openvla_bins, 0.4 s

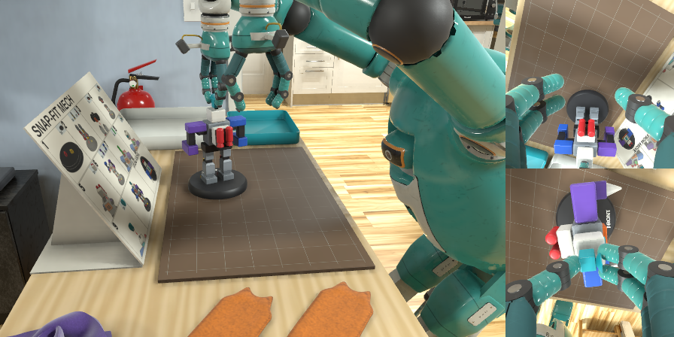R -81 -157 956, -3 89 45, -42 -42 81, 15, tips 0 -16 145, 12 16 146, -12 16 146. L 8 -124 778, 0 91 42, -89 20 -42, 49, tips 0 34 145, 12 -33 147, -12 -33 147. Base. Camera 1302, 1 -91 -41

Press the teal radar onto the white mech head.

128 129 129 128 128 128 0 128 128 128 128 128 128 128 128 128 128 128 128 128 128 128 100 128 128 128 128 128 128 128 128 128 128 128 128
